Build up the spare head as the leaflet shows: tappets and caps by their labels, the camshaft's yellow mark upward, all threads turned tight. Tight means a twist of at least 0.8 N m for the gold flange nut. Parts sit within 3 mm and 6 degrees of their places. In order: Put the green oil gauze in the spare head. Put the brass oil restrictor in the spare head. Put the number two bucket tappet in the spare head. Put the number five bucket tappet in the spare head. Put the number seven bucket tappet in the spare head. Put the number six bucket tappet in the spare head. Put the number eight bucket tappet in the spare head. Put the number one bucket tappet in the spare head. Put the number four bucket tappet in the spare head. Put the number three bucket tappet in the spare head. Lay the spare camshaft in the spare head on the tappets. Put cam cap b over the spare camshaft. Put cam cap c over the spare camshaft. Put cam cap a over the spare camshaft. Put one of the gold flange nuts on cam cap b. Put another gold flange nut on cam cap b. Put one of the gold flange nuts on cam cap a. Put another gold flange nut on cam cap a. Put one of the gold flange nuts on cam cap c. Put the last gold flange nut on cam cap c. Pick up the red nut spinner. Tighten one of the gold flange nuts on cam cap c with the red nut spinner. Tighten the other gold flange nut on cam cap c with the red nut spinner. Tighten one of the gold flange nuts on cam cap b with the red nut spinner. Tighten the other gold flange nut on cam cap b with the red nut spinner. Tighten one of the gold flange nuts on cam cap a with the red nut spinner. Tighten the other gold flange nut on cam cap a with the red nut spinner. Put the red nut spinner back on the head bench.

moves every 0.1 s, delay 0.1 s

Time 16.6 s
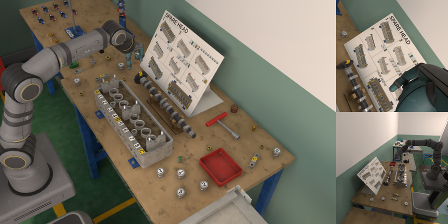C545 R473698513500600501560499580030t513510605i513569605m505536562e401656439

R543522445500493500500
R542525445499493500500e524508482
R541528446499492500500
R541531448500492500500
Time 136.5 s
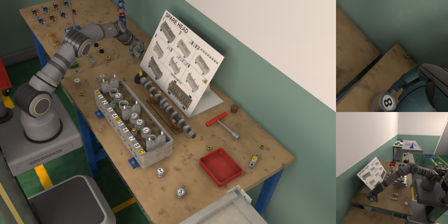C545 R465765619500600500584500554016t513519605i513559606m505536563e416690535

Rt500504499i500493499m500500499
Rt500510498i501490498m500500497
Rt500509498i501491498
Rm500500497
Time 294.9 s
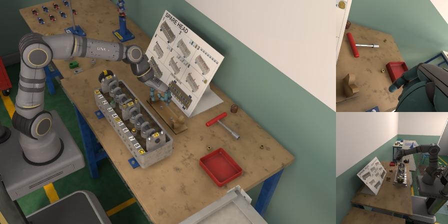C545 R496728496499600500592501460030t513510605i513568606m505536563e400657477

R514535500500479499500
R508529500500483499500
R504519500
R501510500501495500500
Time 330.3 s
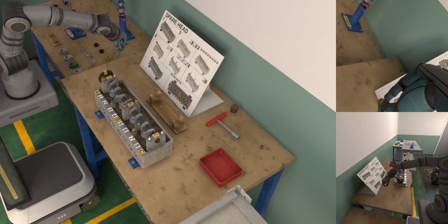C545 R450730580500600500549500587002t513529605i513549606m505538553e369662527

R497470440500474500500
R497472439500474500500
R497478440500475501500
R498486441500476501500
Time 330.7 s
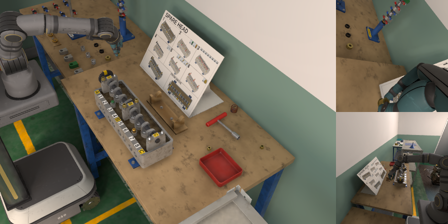C545 R448722564501600500527500596002t513529605i513549606m505538553e368665520

R498501447500479501500
R499514454500483501500
R500524466500488501500
R500526477500492501500
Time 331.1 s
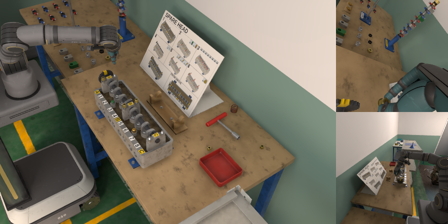C545 R447720547501600500503500600002t513529605i513549606m505538553e371670513

R500520487500495500500
hold
Rt502514495
hold
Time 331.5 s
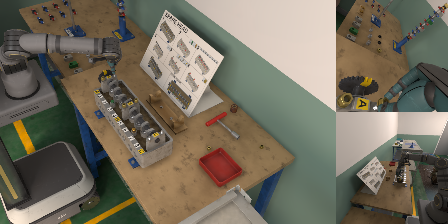C545 R447727541500600500496500600002t513529605i513549606m505538553e373674510

hold
R500502500
R500505500
R500507500
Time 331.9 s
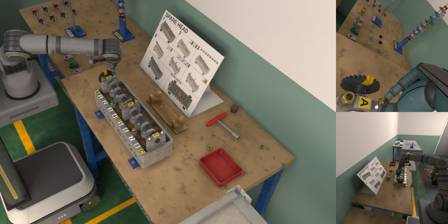C545 R447727541501600500496500600002t513529605i513550606m505538553e373674510

R500507500
hold
hold
hold
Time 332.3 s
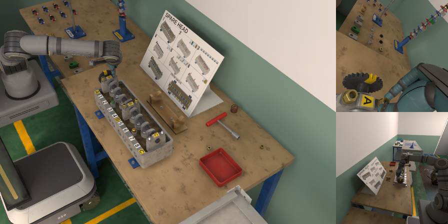C545 R447730540500600500496500600002t513529605i513550606m505538553e373675509

hold
Rt501507498i501493498
Rt501500500i500499500
Rt500499500i500501500
Rt500498500i500502500
Rt500498500
Rt500497500i499503500
Rt500493499i499507499m500498503
Rt500489499i500511499m500499503
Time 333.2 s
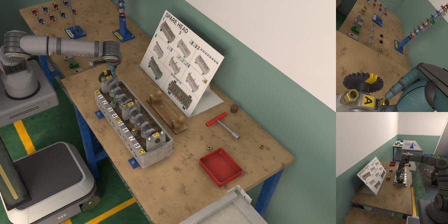C545 R447730540500600500496500600007t512526605i513553606m505538553e373675509

Rt500485499i500515499m500499506
Ri500511500
Rt500493500m500500505
Rm500500504
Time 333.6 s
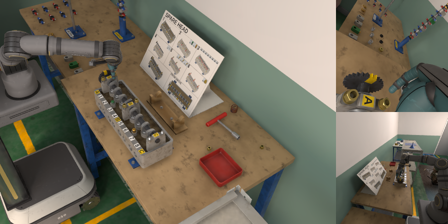C545 R447730540500600500496500600028t512512604i512567606m505537559e373675509

hold
hold
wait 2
R501495501
R501488501
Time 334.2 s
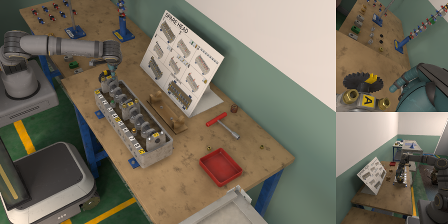C545 R447730540500600500496500600030t512510604i512568606m505536562e373675509

R501480505500504500500
R502476513500509500500
R504479524500516500500
R506489537500520500500
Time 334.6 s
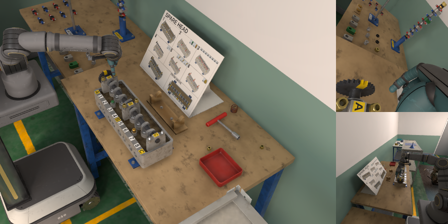C545 R447723543501600500503500600030t512510604i512568606m505536562e372672512

R508500545500523500500
R508510549500524500500
R508515549500525500500
R508519549500525500500
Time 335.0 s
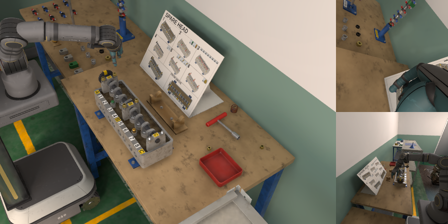C545 R450724558500600500528500596030t512510604i512568606m505537562e369666518

R508521549500525500500
R508523548501524500500
R508524548501524499500
R508525547500524499500
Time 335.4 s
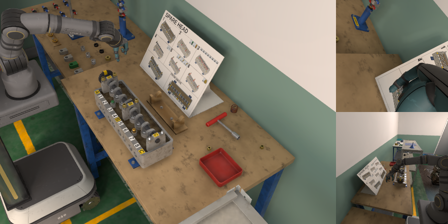C545 R453730571499600500550501587030t512510604i512568606m505537562e370664524

R508526547500525499500
R508526546500525499500
R508526546500525499500
R507526545500524499500
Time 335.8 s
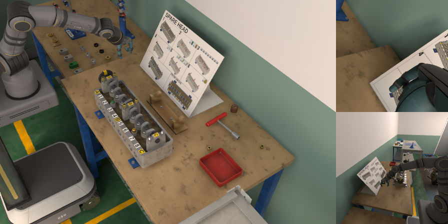C545 R456740587499600500573501568030t512510604i512568606m505537562e374662537

R506523541500521499500
R505518533500517499500
R504512523500512499500
R503506513500507499500
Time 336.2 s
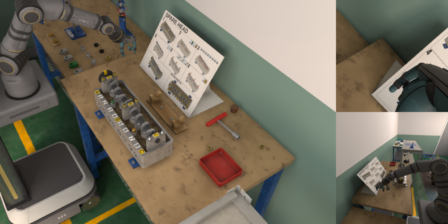C545 R458746598499600500586501552030t512510604i512568606m505537562e376662549

hold
hold
hold
hold
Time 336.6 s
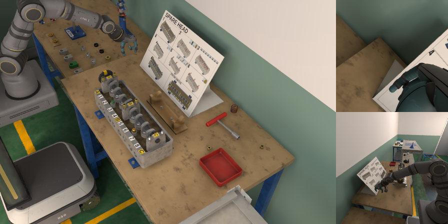C545 R458747600500600500587500549030t512510604i512568606m505537562e376662551

hold
B500497500
B500490500
B500483500
B500475500
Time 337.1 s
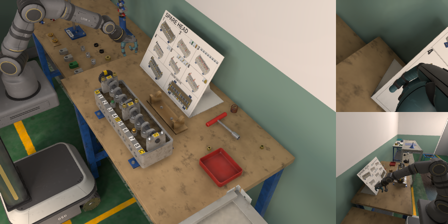C545 R460747597500600500587500549030t512510604i512568606m505537562e378662548

B500469500
B500462500
B500456500
B500449500
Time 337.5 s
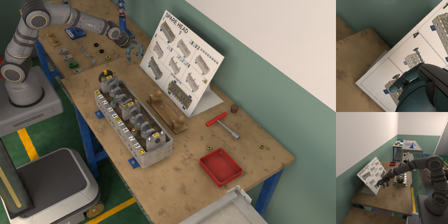C545 R468747584500600500587500549030t512510604i512568606m505537562e386662535

B499444500
B499439500
R500500499 B500436500
B500432500
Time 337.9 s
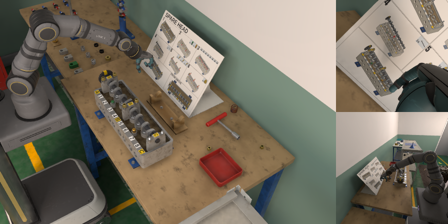C545 R481747563500600500587500549030t512510604i512568606m505537562e400662514

B500429501
B500426501
B500425500
B499424500
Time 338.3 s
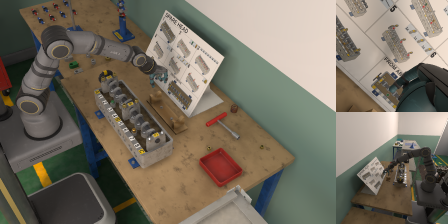C545 R497747538500600500587500549030t512510604i512568606m505537562e416662489

B499424500
B500425500
B500426500
B500428500
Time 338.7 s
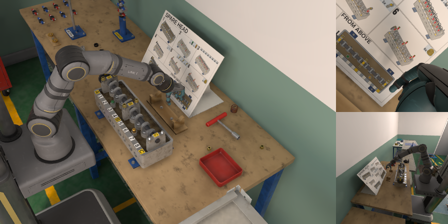C545 R512747514500600500587500549030t512510604i512568606m505537562e429662469

B499431500
B500435500
B500439500
B500443500
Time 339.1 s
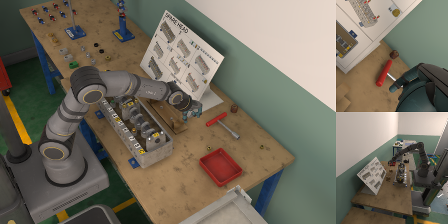C545 R529747488500600500587500549030t512510604i512568606m505537562e447662439

B499448501
B500454501
B500460500
B500467500
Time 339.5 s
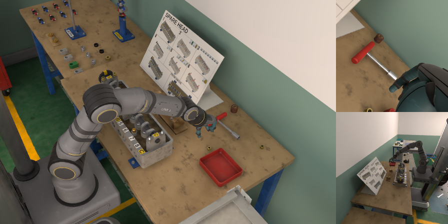C545 R540747471500600500587500550030t512510604i512568606m505537562e458662423

B500474500
B500481500
B500488500
hold
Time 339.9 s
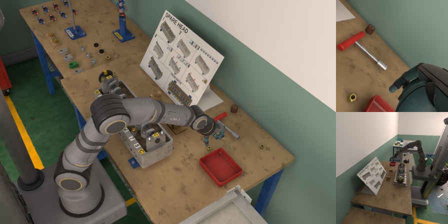C545 R544747464500600500587500550030t512510604i512568606m505537562e463662415

hold
R500499501
R500493500
R500489501
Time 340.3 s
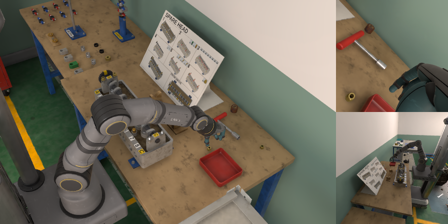C545 R544747464500600500587500550030t512510604i512568606m505537562e463662415

R499497508500503500500
R497512517500506500500
R496528524500508500500
R496537525500509500500
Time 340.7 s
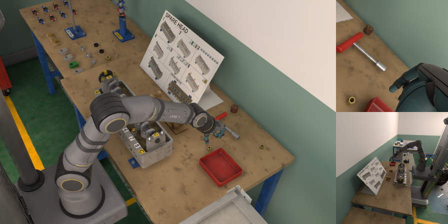C545 R544747467500600500589500547030t512510604i512568606m505537562e462662417

R497536519500508499500
R498530512500506499500
R499519506
R500510502
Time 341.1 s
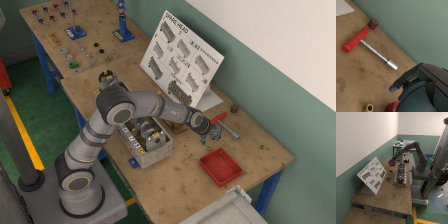C545 R543758473500600500592500539030t512510604i512568606m505537562e464665427

hold
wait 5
R501500499
hold
hold
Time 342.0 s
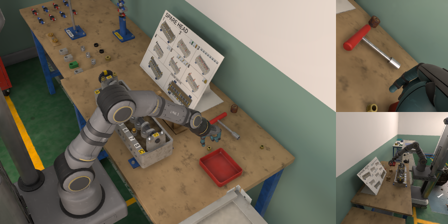C545 R543760473501600500592500538030t512510604i512568606m505537562e465666429

hold
R500508500t500504500i500497500
R499517500t500509500i500492500
R499523500500499501500t500513500i500488500
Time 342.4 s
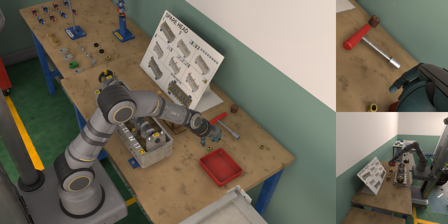C545 R543761473501600500592500538025t512513605i512566606m505537562e465667430

R499522500t500503500i500497500
R500515500t501507499i501493499m500500499
Rt500502500i500496500m500500501
Rt500503500
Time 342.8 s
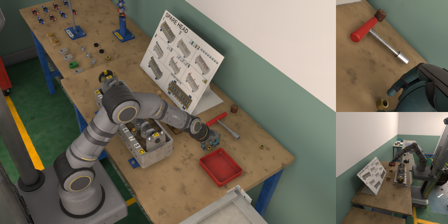C545 R543767473500600500592500539015t513520604i513558605m505537562e467669432

Rt500499500i500499500m500500501
Rt500505499i501494498m500500499
Rt500502500i500499500m499500500
Ri500497500
R500500499t500503501i500498501
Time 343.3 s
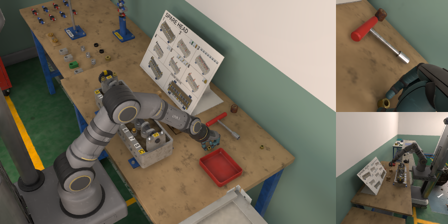C545 R543767473500600500592500539008t513524604i513553605m505536562e468669432

R500501499i500495500
Rt500504500i500495500m501500500
Rt500506500i501494500
Rt500502499i500498499
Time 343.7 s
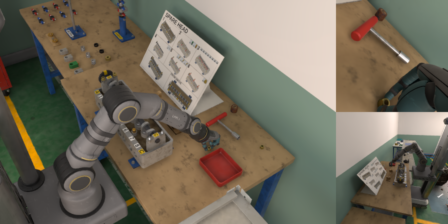C545 R543768473500600500592500539004t513526605i513550606m505536562e468669432

Rt500506498i501495498m500500499
Rt500508497i501493497m500500497
hold
Rt501507498i501493498m500500497
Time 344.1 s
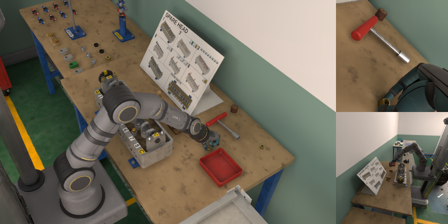C545 R543768473500600500592500539003t513528604i513549605m505536561e468669432

Rm500500497
hold
hold
Rt501510497i502489496m500500497
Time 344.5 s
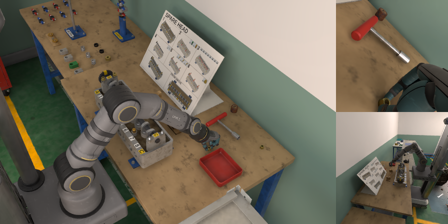C545 R543768473500600500592500539002t513528604i513549606m506537558e468669432

hold
R501499500t501511497
R501497500m500500498
R500491499
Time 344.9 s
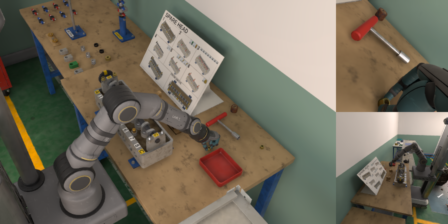C545 R543768473500600500592500539002t513528604i514549605m506537555e468669432

R499483499500503500500m500501498
R494472497500511500500
R488462496500521500500
R479454494500530500500
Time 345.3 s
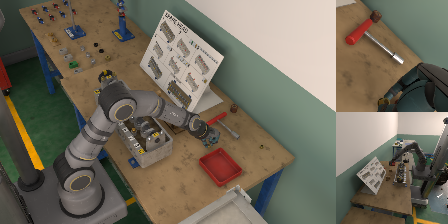C545 R542762473500600500594500534002t513528604i514549605m506538553e465667432

R471450491500536500500
R463450488500540500500
R459453486500541500500
R456456485500542500500
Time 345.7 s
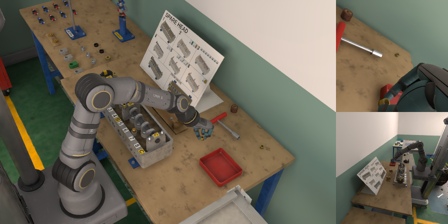C545 R532747470499600500600501497002t513528604i514549605m506538553e450661435

R454458483499541500500
R452460483499541500500
R450462482499541500500
R449465482499542500500
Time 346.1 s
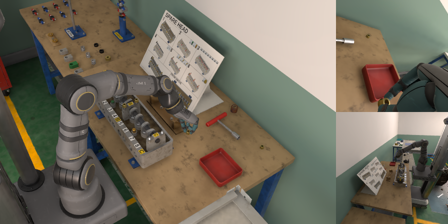C545 R516733465500600501587501450002t513528604i514549605m506538553e438656427

R447468482499542501500
R445471482499541501500
R444476481499541501500
R446487481499540501500
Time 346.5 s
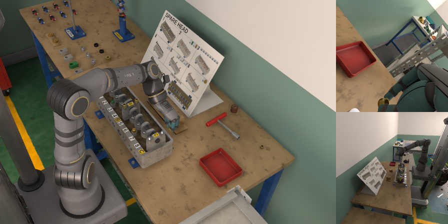C545 R499724460500600502557501418002t513528604i514549605m506538553e435654420

R450499483499538501500
R464512488499529501500
R479518493499519501500t502511497
R492517496499510501500
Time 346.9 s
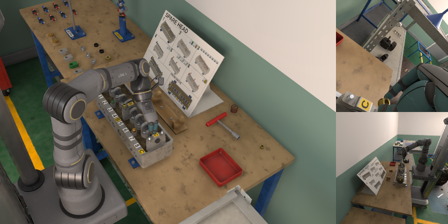C545 R486725456501600501526501403002t513528604i514549605m506538553e435654419

R498510498499505501500
R500504499
hold
hold
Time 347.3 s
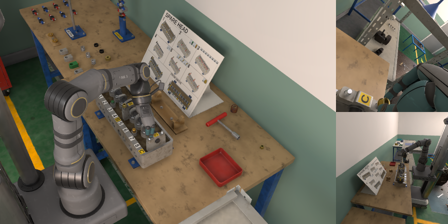C545 R485728456500600500521500402002t513528605i514549605m506538553e435654420

hold
R501502500
R501505500
R500506499
R500507499
hold
